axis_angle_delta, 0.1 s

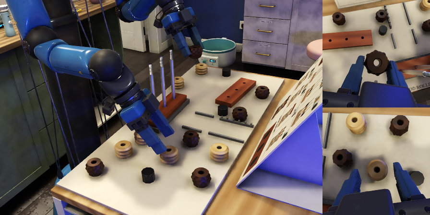R 637 -161 71, 47 27 -84, 50 -87 0, 62. L 477 133 173, 57 -4 -82, -12 -99 -4, 44. Base. Camera 1149 -620 559, -64 58 -50, 70 71 -7

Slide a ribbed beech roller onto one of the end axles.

right position: 0.1 0.0 0.0; rotation: -0.16 0.78 -0.61 0.1
left position: 0.3 -3.3 4.1; rotation: -0.38 -0.27 0.88 9.0; gripper: 3.4
base: 0.0 0.0 0.0
